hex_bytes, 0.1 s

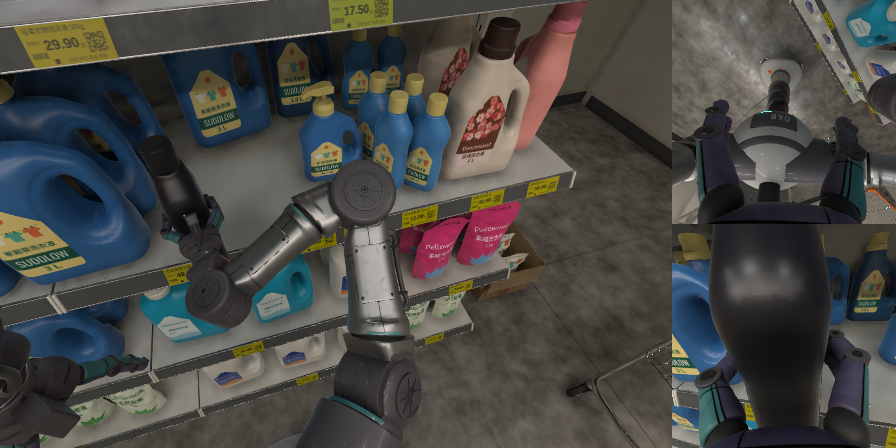R -226 387 341, -47 0 88, 88 0 47, 49, tips 0 -33 96, 8 28 97, -8 28 97. L -209 328 52, 0 100 0, 47 0 88, 83, tips 0 50 96, 8 -49 97, -8 -49 97. Camera 578, 0 78 63, 100 0 0

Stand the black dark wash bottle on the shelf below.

7F282C8547E980A7FA968800800800800800800800800800800800800800800800000800800800800800800800800800
